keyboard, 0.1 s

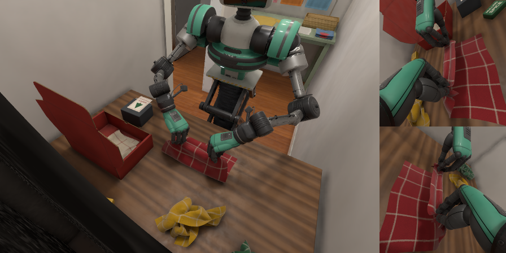R -14 588 521, 2 100 -4, 64 -5 -77, 0, tips 14 36 125, 21 49 125, 4 52 126, -12 47 121, -28 49 109. L 123 585 445, -5 100 -1, 99 5 -12, 0, tips 14 -37 125, 21 -49 125, 4 -48 125, -13 -47 121, -28 -49 109. Base. Camera 694, 3 70 71, 100 -4 0

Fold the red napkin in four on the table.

R> d2 f2 w5 L> d2 f3 w5 q1
